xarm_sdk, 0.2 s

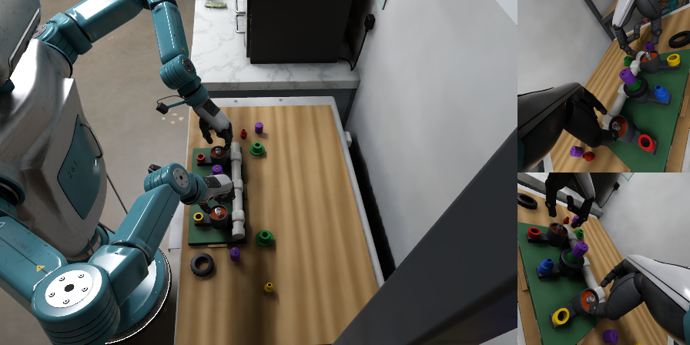R 481 -98 112, 2 2 -100, 86 51 3, 22, tips 15 21 124, 15 73 125, 6 43 74. L 479 102 112, 3 -1 -100, -87 49 -3, 22, tips 15 -21 124, 15 -73 125, 7 -43 74. Base. Camera 526 -589 900, 6 60 -80, 100 -6 3
right.set_servo_cartesian([480.7, -97.8, 111.8, 178.3, -0.1, 120.5])
right.set_gripper_position(198)
right.move_thumb(14.5, 20.7, 124.1)
right.move_index(15.0, 73.0, 125.2)
right.move_middle(6.3, 43.3, 74.1)
left.set_servo_cartesian([478.6, 102.1, 112.5, -178.3, 0.1, -119.5])
left.set_gripper_position(191)
left.move_thumb(15.0, -21.5, 123.9)
left.move_index(15.3, -72.8, 125.5)
left.move_middle(6.5, -43.2, 73.8)
base.move(0.0, 0.0, 0.0)

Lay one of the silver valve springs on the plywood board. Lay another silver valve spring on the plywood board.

right.set_servo_cartesian([480.7, -97.8, 109.3, 178.3, -0.1, 120.6])
right.set_gripper_position(122)
right.move_thumb(14.5, 28.2, 124.1)
right.move_index(15.0, 65.5, 125.2)
right.move_middle(6.2, 43.4, 74.5)
left.set_servo_cartesian([478.6, 102.1, 110.0, -178.3, 0.1, -119.5])
left.set_gripper_position(119)
left.move_thumb(15.0, -28.0, 124.9)
left.move_index(15.3, -64.8, 125.5)
left.move_middle(6.5, -43.3, 74.0)
base.move(0.0, 0.1, 0.0)
